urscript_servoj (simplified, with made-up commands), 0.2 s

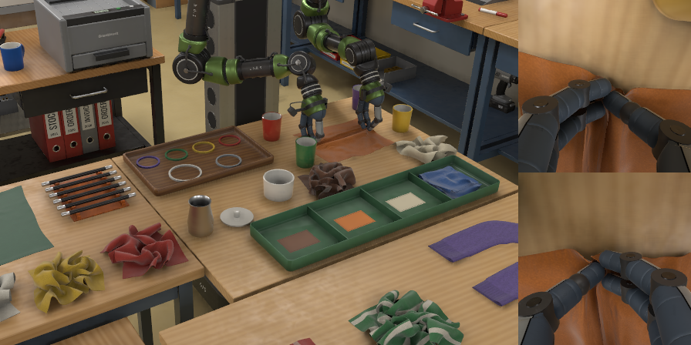R joints -45 -16 118 -28 -74 -134, 345 -26 19, -1 0 -100, -100 0 1, 0, tips 0 -9 146, 12 4 147, -12 4 147. L joints -9 -28 126 -8 -60 -168, 348 193 18, -1 0 -100, 100 3 -1, 0, tips 0 8 145, 12 -3 146, -12 -5 147. Torso joints 636. Base. Camera 1860 -1159 1003, -73 46 -50, 52 85 1
right: servoj([-0.7833, -0.2794, 2.0624, -0.4880, -1.2854, -2.3373])
right: rq_move(255)
right: set_thumb([0.000, -0.009, 0.146])
right: set_index([0.012, 0.004, 0.147])
right: set_middle([-0.012, 0.004, 0.147])
left: servoj([-0.1503, -0.4867, 2.2040, -0.1351, -1.0416, -2.9340])
left: rq_move(255)
left: set_thumb([0.000, 0.008, 0.145])
left: set_index([0.012, -0.003, 0.146])
left: set_middle([-0.012, -0.005, 0.147])
set_torso([0.636])
set_base([0.000, 0.000, 0.0000])

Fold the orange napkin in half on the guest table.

right: servoj([-0.7791, -0.2774, 2.0866, -0.4828, -1.3082, -2.3537])
right: set_thumb([0.000, 0.012, 0.136])
right: set_index([0.012, -0.010, 0.140])
right: set_middle([-0.012, -0.012, 0.140])
left: servoj([-0.1543, -0.4858, 2.2290, -0.1365, -1.0684, -2.9337])
left: rq_move(254)
left: set_thumb([0.000, -0.008, 0.137])
left: set_index([0.012, 0.008, 0.140])
left: set_middle([-0.012, 0.008, 0.141])
set_base([0.000, 0.000, -0.0004])
